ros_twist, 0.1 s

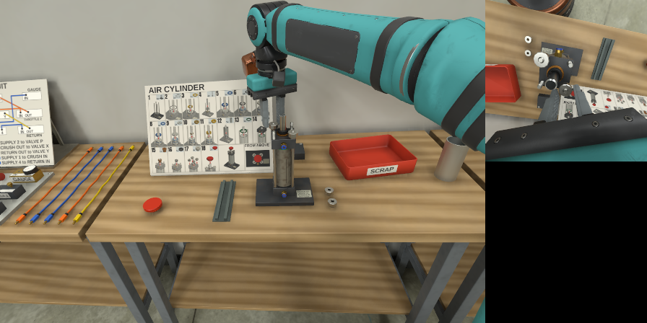R 613 156 225, 0 1 -100, -15 99 1, 28. Base. Camera -18 317 539, 83 -10 -56, -17 -98 -9

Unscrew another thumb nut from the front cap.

twist: {linear: {x: 0.000, y: -0.007, z: 0.000}, angular: {x: -0.07, y: -0.01, z: -1.42}}
gripper: {position: 0.025}
cmd_vel: {linear: {x: 0.000, y: 0.000}, angular: {z: 0.00}}
